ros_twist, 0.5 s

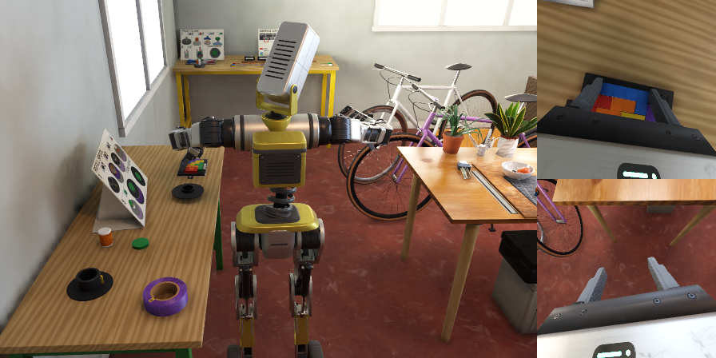R 546 -491 115, 16 -57 -81, -96 -27 0, 72. L 556 402 32, 2 59 -81, 100 -2 0, 80. Base. Camera -1432 131 951, 89 -6 -45, -7 -100 0

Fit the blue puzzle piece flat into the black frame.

right_twist: {linear: {x: 0.000, y: 0.000, z: 0.000}, angular: {x: 0.00, y: 0.00, z: 0.00}}
right_gripper: {position: 0.072}
left_twist: {linear: {x: 0.000, y: -0.005, z: 0.010}, angular: {x: 0.00, y: 0.01, z: 0.00}}
left_gripper: {position: 0.095}
cmd_vel: {linear: {x: 0.000, y: 0.000}, angular: {z: 0.000}}
